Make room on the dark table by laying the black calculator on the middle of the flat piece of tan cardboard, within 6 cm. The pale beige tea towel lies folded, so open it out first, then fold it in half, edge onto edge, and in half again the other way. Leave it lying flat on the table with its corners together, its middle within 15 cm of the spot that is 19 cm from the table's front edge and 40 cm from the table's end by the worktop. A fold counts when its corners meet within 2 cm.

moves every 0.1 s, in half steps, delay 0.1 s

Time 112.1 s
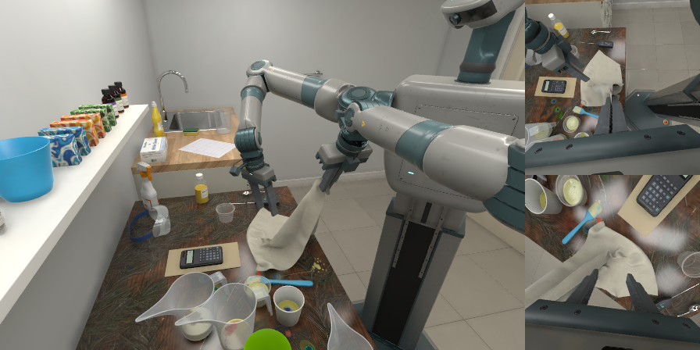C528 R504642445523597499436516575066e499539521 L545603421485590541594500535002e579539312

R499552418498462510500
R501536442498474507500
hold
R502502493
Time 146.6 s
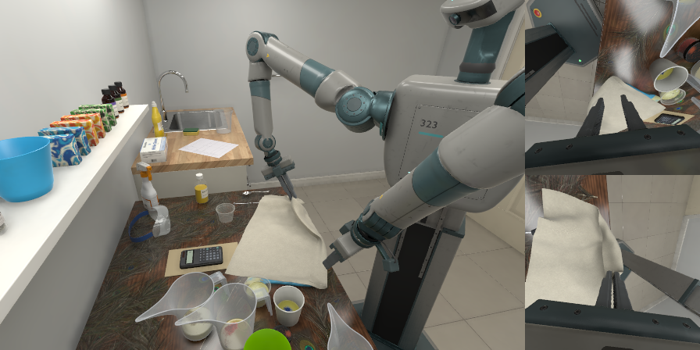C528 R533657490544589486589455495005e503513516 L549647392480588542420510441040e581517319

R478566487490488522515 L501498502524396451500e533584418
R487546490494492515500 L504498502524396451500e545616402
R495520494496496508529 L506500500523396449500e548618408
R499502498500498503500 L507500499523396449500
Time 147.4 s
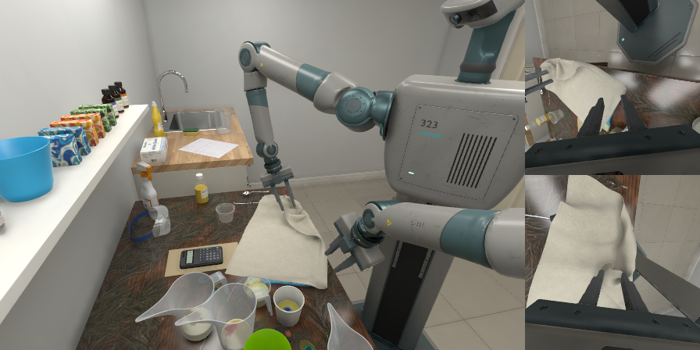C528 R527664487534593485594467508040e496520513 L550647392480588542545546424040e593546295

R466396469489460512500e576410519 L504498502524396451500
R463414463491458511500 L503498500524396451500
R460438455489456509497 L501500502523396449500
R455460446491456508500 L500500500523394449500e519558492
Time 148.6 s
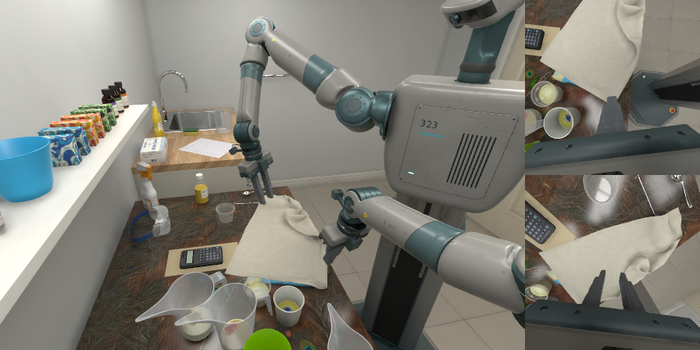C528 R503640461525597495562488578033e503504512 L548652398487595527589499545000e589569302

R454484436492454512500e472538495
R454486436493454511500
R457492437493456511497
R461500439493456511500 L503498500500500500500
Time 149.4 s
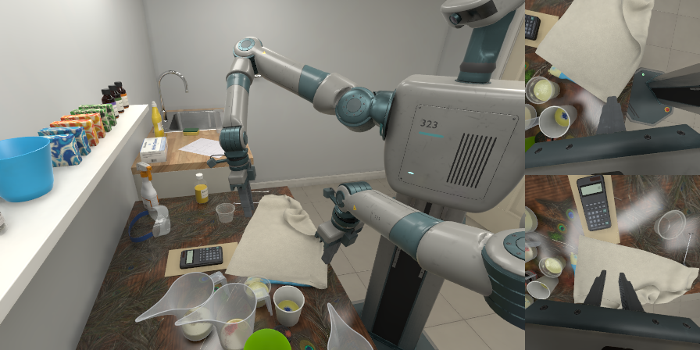C528 R488639440515599499512499599030e491519507 L547653400490597522587497550000e584568307

R480534446496454511500
R482536445496454511500
R482536445496454511500
R482536445498454513500
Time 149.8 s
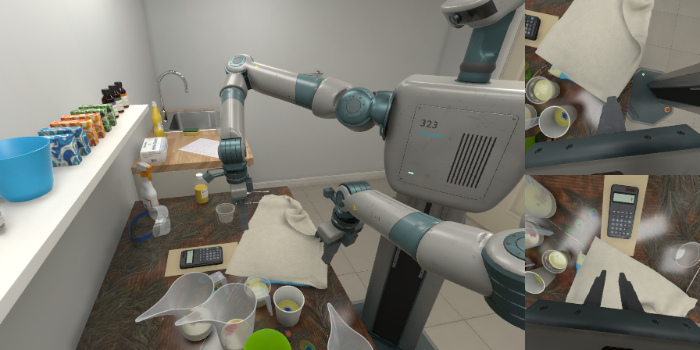C528 R484645430509600500484501599030e484532503 L547653400490597522587497550000e584568307

R480536446498454513500
R482536445498454513500
R483532449498458510500
R489522465498472507500
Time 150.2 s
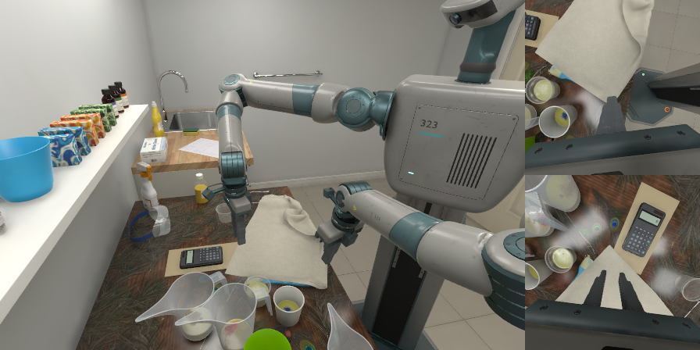C528 R481651422503600501460501592030e479547498 L547653399490597522587497550000e584568307

hold
hold
hold
hold
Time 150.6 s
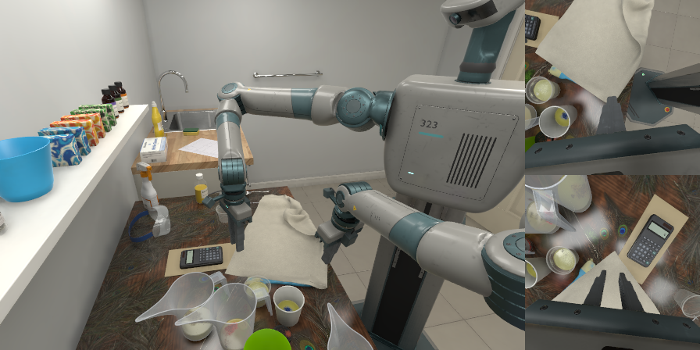C528 R479654417500600500449500586030e477553495 L547653400490597522587497550000e584568307

R497530481
R493562464
R490586454
R490584457501500502500
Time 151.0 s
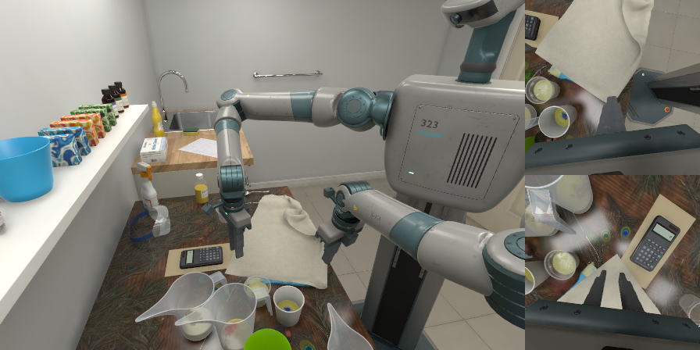C528 R479658414500600500449500586030e476559493 L547653400490597522587498550000e584568307

R491570468
R496558480
R499548493
R503542497
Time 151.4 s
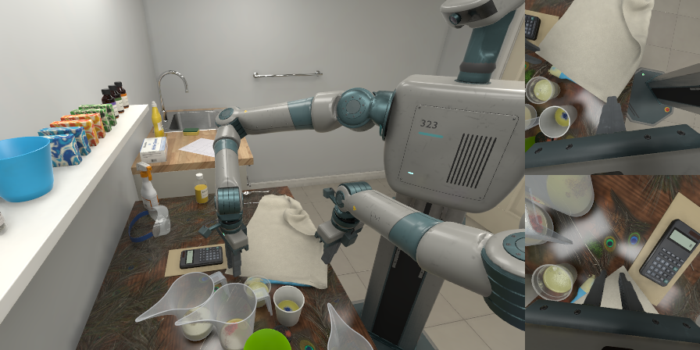C528 R477672408500600501449500586030e475573487 L547653399490597522587497550000e584568308

R503528500
R503514497
R504508492
R505506481
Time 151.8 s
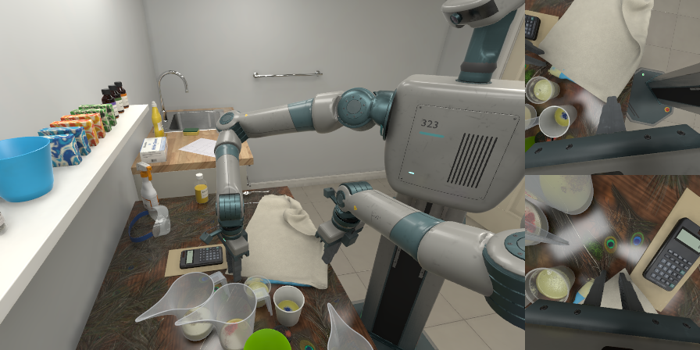C528 R477677408500600501449499586030e476577486 L547653399490597522587498550000e584568308

R502506472
R503506466
R503504466
R505500469
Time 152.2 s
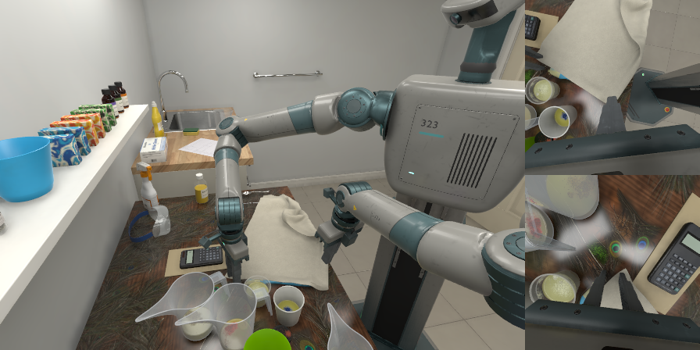C528 R477677403500600501449499586030e475580483 L547653400490597522587497550000e584568308

R503484482
R497460500497500500534
R487430522
R483414535
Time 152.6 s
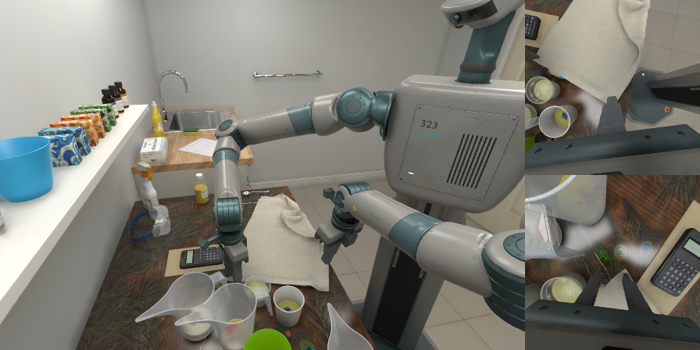C528 R476674401500600501449499586062e475582481 L547653399490597522587497550000e584568308

R488432529
R494462515
hold
hold
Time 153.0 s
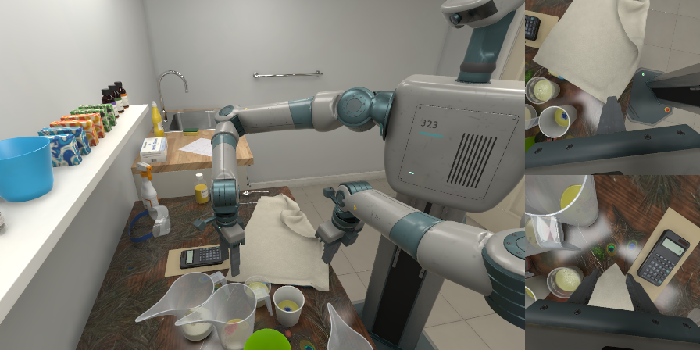C528 R474664405499600500449500586064e474571486 L547653400490597522587498550000e584568308

hold
R504524502503488500495
R506548500504476502494
R506562500504474502500e500540479
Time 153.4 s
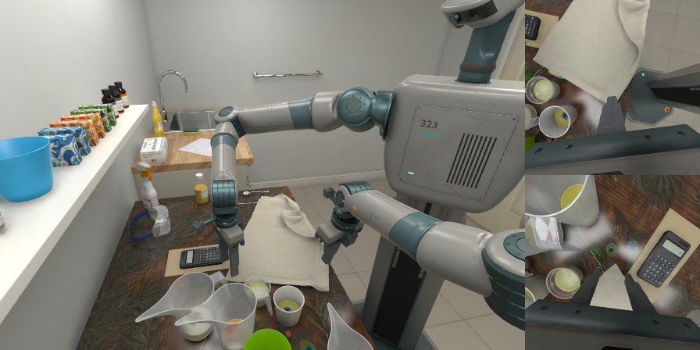C528 R474665405500600500448500586059e474572486 L547653399490597522587497550000e584568308

R503556500501482502500e501532483
R502546499e501524486
R503540500
R503526500
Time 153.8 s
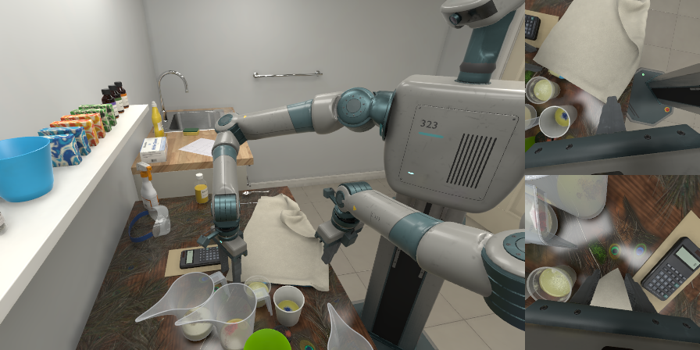C528 R474676405499600502438498578058e475578483 L547653399490597522587497550000e584568308

hold
R503506500500500500490
hold
hold
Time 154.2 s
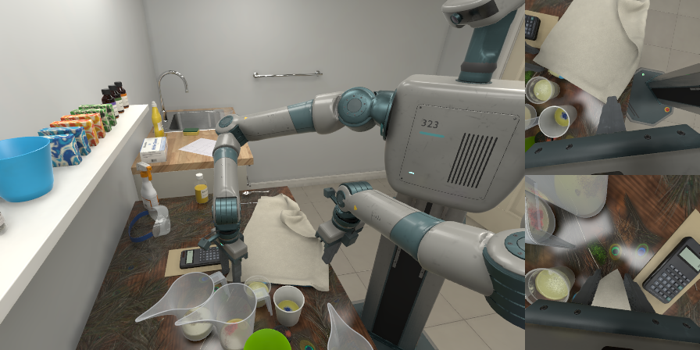C528 R474677405499600502438498578048e475579483 L547653400490597522587498550000e584568308

hold
R503506500500500500490
hold
R503506500
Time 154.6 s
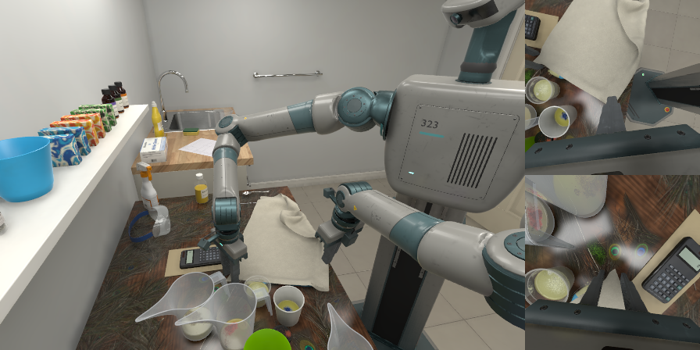C528 R474677405499600502438497578038e475579482 L547653400490597522587497550000e584568308

hold
R503506500498500501491
hold
R504506502500500500490
R504506502499500498500
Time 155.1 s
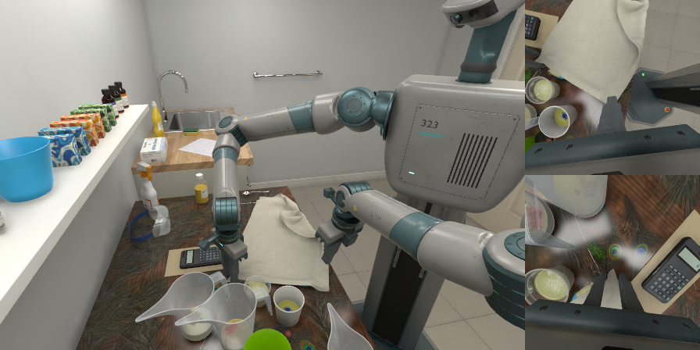C528 R474677405498600503438497578029e475579482 L547653400490597522587498550000e584568308

R504506502499500498490
hold
R503506503497500500495
R503506503500500500495
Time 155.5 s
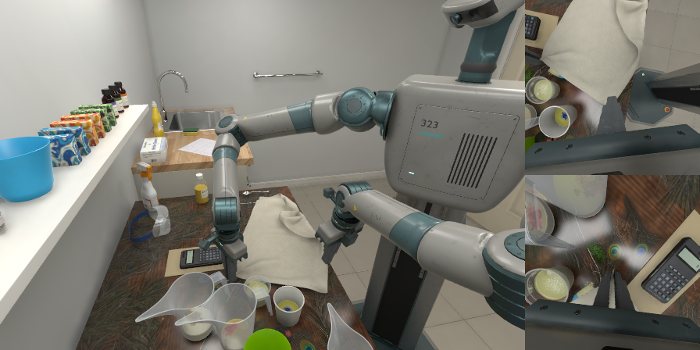C528 R474677405499600503438497578010e475579482 L547653400490597522587497550000e584568308

hold
R501506502500502500500
hold
hold
